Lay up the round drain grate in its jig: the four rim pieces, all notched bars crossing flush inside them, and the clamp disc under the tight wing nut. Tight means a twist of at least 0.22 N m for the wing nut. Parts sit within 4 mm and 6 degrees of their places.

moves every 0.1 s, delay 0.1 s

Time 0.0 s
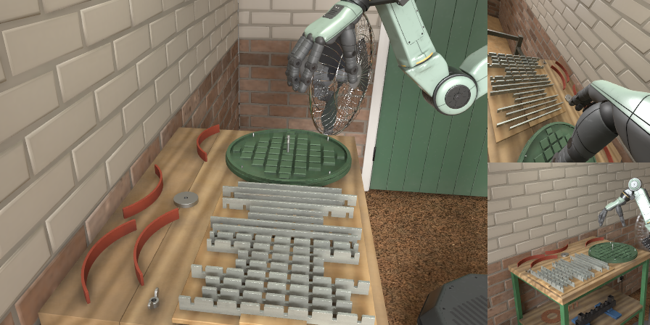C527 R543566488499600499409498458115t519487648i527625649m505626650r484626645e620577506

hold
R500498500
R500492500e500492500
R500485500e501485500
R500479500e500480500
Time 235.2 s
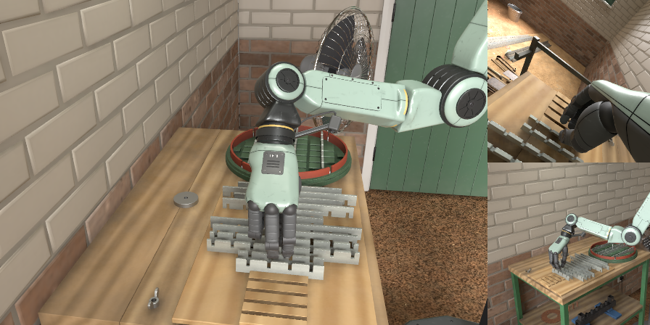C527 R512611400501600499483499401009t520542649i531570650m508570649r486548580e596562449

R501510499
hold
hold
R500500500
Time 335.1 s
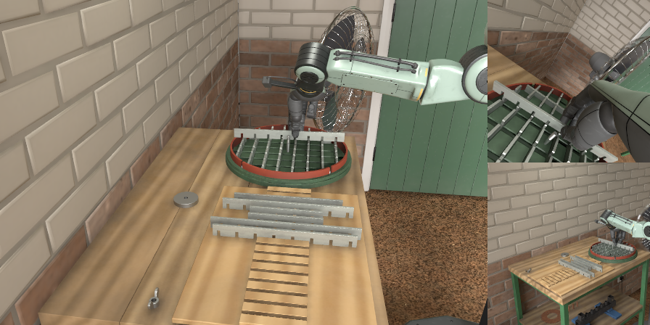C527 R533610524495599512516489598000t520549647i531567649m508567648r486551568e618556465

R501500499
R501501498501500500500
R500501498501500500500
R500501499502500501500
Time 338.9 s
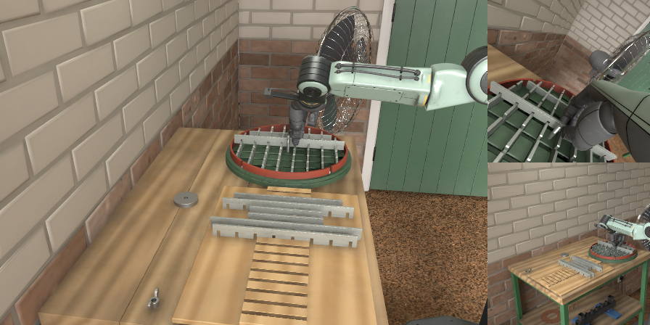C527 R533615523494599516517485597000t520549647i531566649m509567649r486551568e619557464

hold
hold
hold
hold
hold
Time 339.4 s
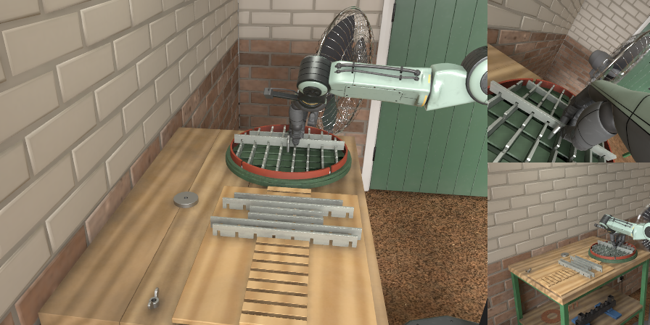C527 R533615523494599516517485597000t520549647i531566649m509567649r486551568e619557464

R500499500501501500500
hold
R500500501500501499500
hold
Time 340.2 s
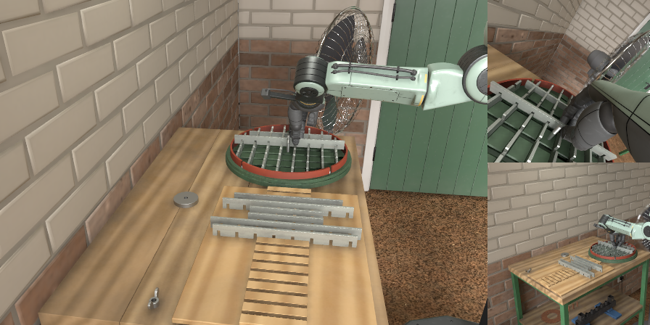C527 R533615523496599517519484597000t520549647i531566649m509567649r486551568e617556464

R500500500500501499500
hold
hold
hold
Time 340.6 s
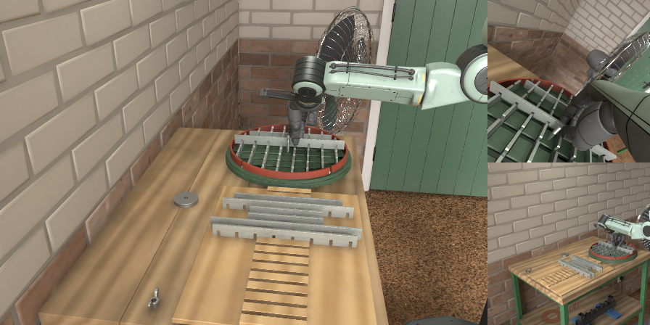C527 R533615523497599517520484597000t520549647i531566649m509567649r486551568e616556464

hold
Rt502512495i498493497m499494497
Rt499500500i500499500m500499500
Rt500499500i500501500m500501500
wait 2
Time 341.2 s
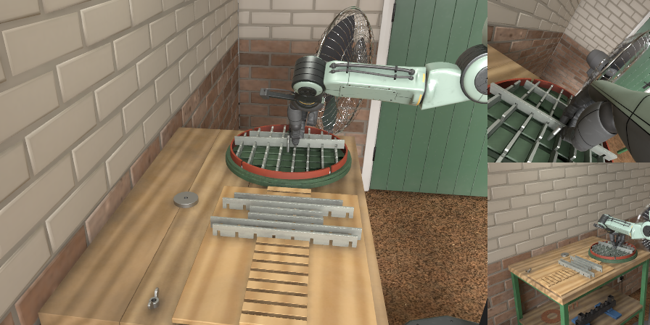C527 R533614523497599517520484597002t520547648i531568650m509569649r486551568e616556464

hold
hold
Rt500499500i500499500m500499500
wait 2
R500495500
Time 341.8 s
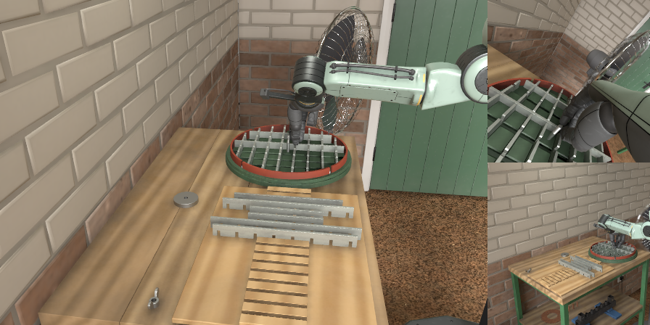C527 R533615523497599517520484597001t520548647i531567649m509568649r486551568e616556464

R499488500499500500500
R499480498498501500500t500497501i500501500m500501500r500498504
R499475495497501499500i500502501m499501501r500497507
R496478482495500498500t499497501m499501501r500497508
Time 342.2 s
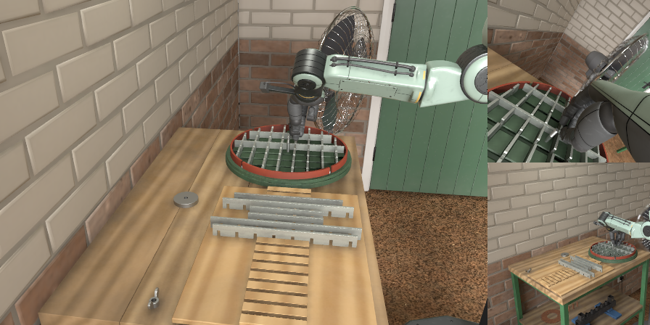C527 R533610522497599515520486597002t520546647i531567649m509568649r487551569e616556464

R493484468494500498500m500501501r500499507
R493491458495500498500t500498501i500501500m500501500r500500505
R493497454496500498500
R492500453497500499500t500499500
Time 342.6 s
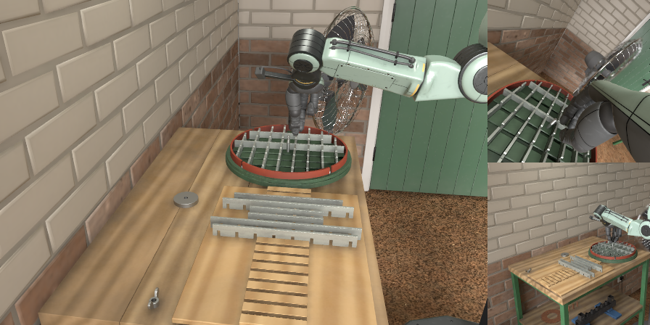C527 R531602510499600508520492598007t519543649i531569650m508570650r487548578e613556462

R491500454497500499500
R491501456
R491503457498499500500
R492505458498498500500
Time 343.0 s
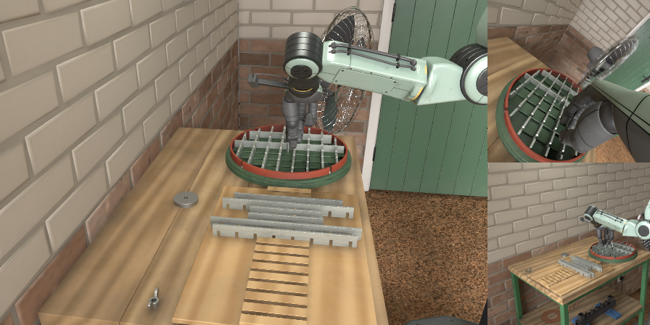C527 R527602490501600505520495598009t520542649i531570650m508570650r487548579e610555458

R494505458498498500500
R494507458498498500500
R493508458
R494511461499499500500
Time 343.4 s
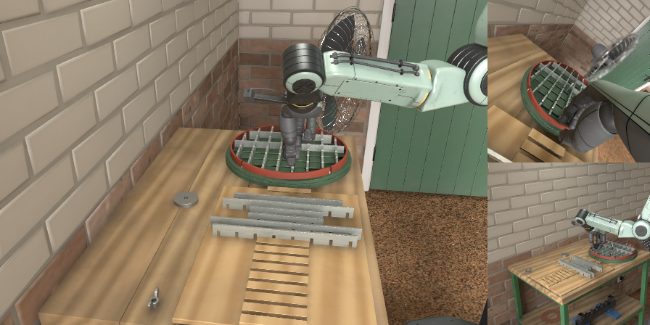C527 R524604471500600503517497598009t519542649i531570650m508570650r487548579e607554453

R496514467
R498515478499500500500
R499515489
R499513497
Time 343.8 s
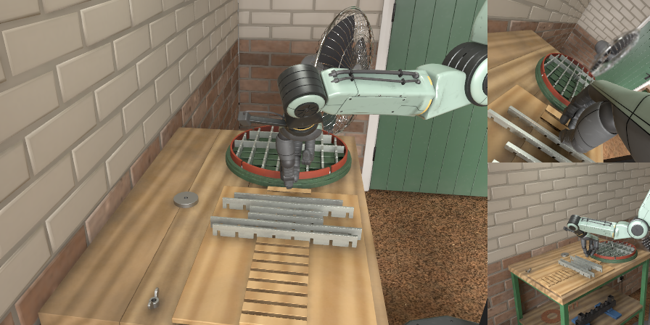C527 R522610457500600503517497599009t519542649i531570650m508570650r487548579e603552448

R499509500
R499505501
hold
hold
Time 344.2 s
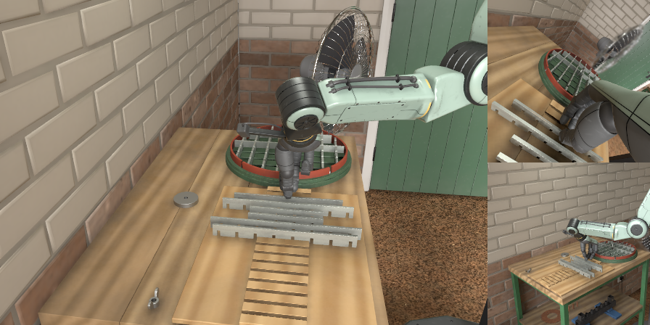C527 R522614456500600503517497599009t519542649i531570650m508570650r487548579e603552448

hold
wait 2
R499501500
R499503500499500500500
R499504501
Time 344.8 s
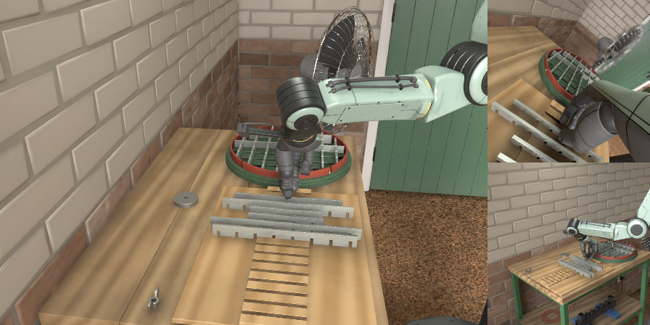C527 R521615456500600502517498599009t519542649i531570650m508570650r487548579e602551448

R499504501
R499504501500500501500
R500505500
R501505500
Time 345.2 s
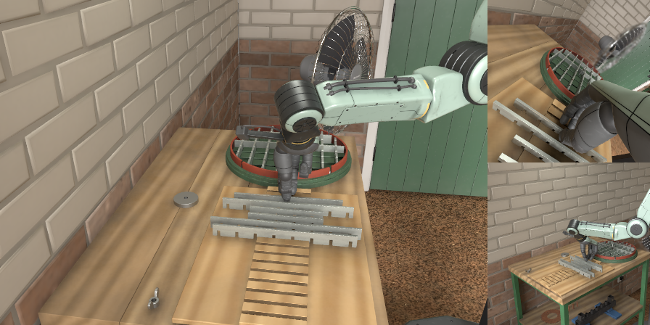C527 R521617456500600502517498599009t519542649i531570650m508570650r487548579e602551448

R500504500
R500503500
R500502500
R500502500
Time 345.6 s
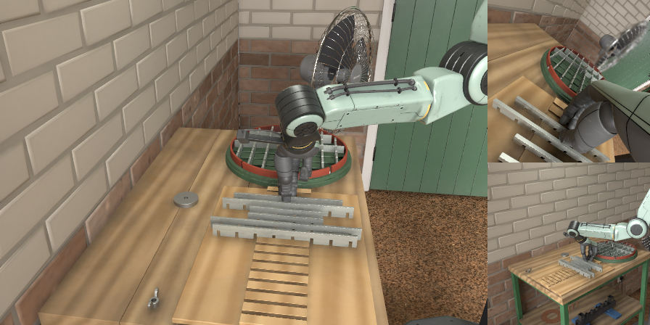C527 R521618456499600502517498599009t519542649i531570650m508570650r487548579e602551448

R500502500
hold
hold
R500500500
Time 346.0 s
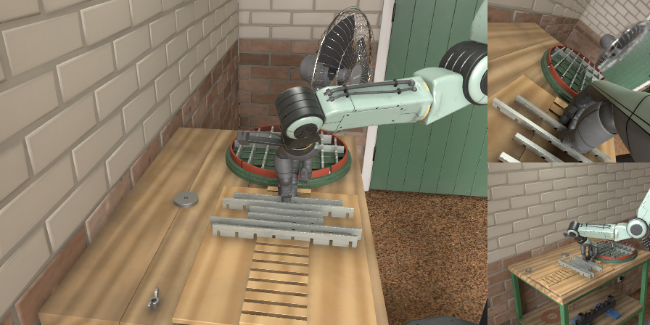C527 R521619456499600502517498599009t519542649i531570650m508570650r487548579e602551448

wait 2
R500500499i500499500
R501501498t500505499i499497499m500498499r500500499
R501501498t501512497i499494498m500495498r500500497
Rt502519493i498491496m499491496r500500496
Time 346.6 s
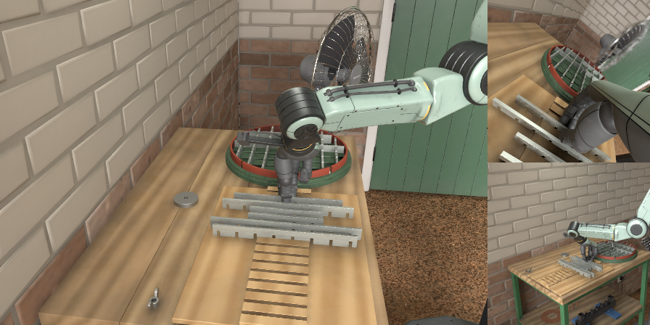C527 R521619456499600502517499599007t519543648i531569650m508570649r487548579e602551448

R500500499t502519492i498490496m499491496r500500496
Rt502518493r500500497
Rt502517494r500500497
Rr500501497
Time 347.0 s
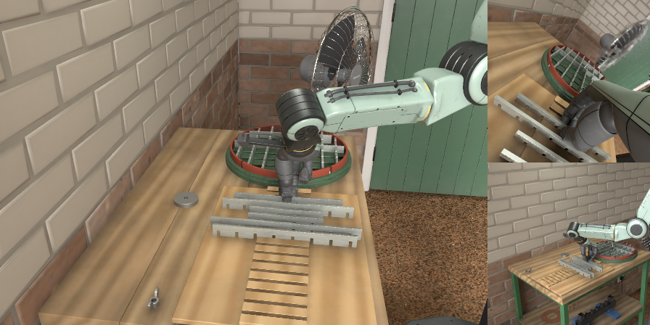C527 R521620455499600502517498599000t520548647i530567649m508567648r487548574e602551448

Rr500501497
Rr500501497
hold
Rr500501498
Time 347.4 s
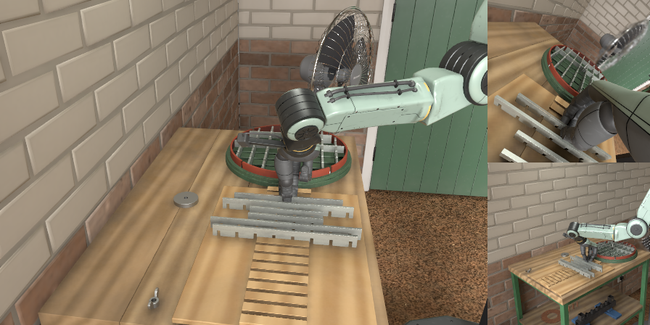C527 R521620455499600502517498599000t520548647i530567649m508567648r487549570e602551448

hold
R500499500
R501497499r500501499
R501496499
R500494499
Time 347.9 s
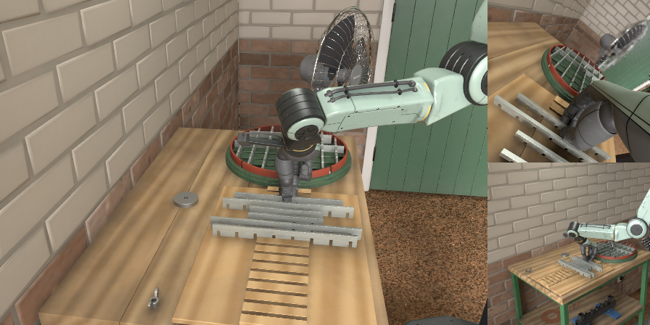C527 R521619455499600502517498599000t520548647i530567649m508567649r487551568e602551448

R500492500
R500490500
R500489500
R500488502
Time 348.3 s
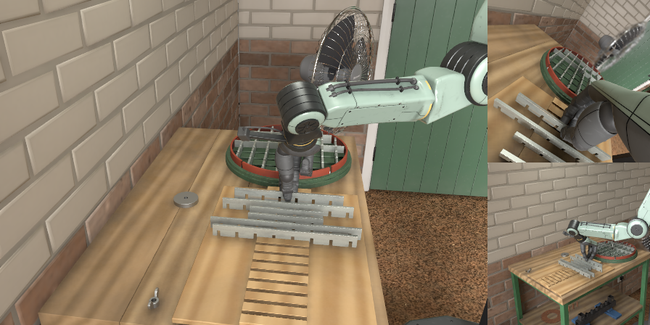C527 R521616455499600502517499599000t520548647i530567649m508567649r486551568e603552448

R501483507
R501480513501500499500
R500484525504499499500
R500490535506499499500
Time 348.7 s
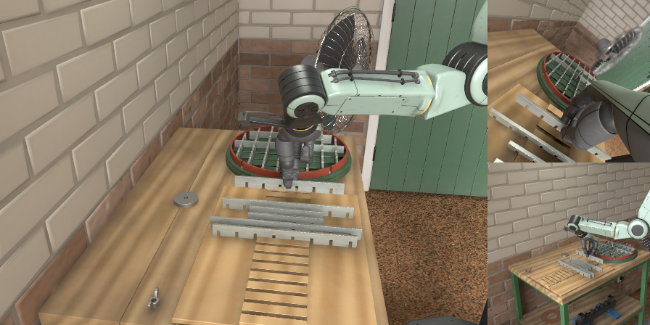C527 R521609458500600502517498599000t520548647i530567649m508567649r486551568e604552449

R502495538506500499500
R503497539505500499500
R503499541504500500500
R503499541
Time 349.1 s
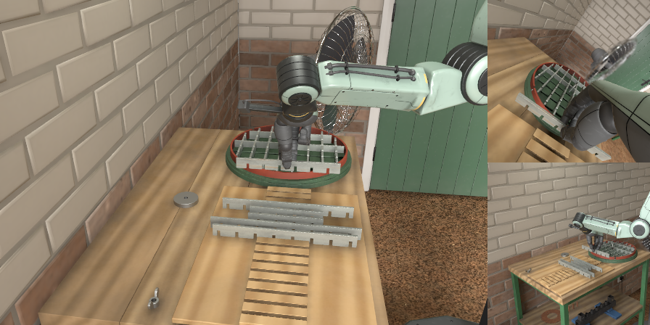C527 R522606475502600510516490598000t520548647i530567649m508567649r486551568e605553453

R502500538502500500500
R501502532502500500500
R501505524
R501508517
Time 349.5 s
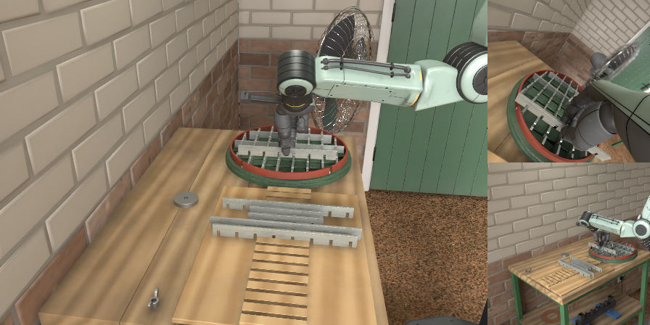C527 R523607491502599512516488598000t520548647i530567649m508567649r486551568e607554457

R502508510
R501507504
R501504501t501516493
R500501500
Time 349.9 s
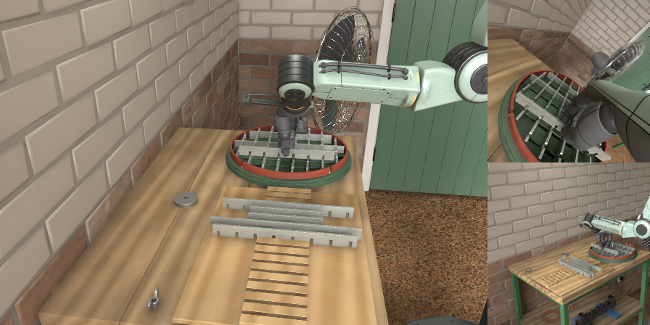C527 R524610497502599512516487598000t520548647i530567649m508567649r486551568e608554459

R500499500501500500500
R500499500
hold
hold
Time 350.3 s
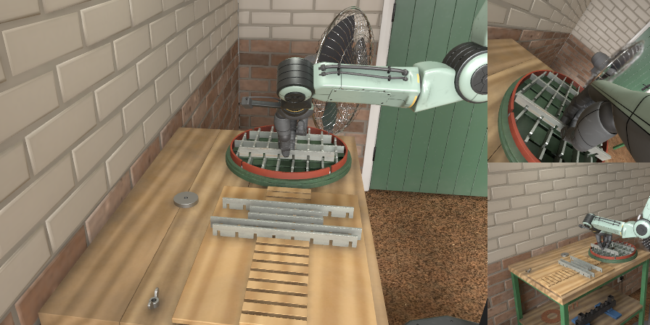C527 R524611497502599513516487598000t519548647i530567649m508567648r486551568e608554459

R500500500
R500500501
R500501501
R500501501
R500502500
